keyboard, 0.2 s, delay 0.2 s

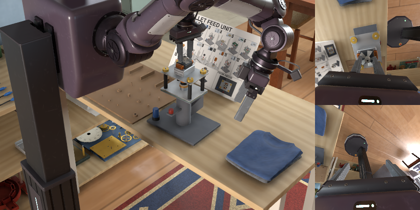R 208 705 1057, -39 92 -9, -15 -16 -98, 110. L 91 835 1601, 0 100 0, -84 0 -54, 32. Base. Camera 1914, -1 55 84, 100 1 0

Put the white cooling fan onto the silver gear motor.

L> a2 r23 s2
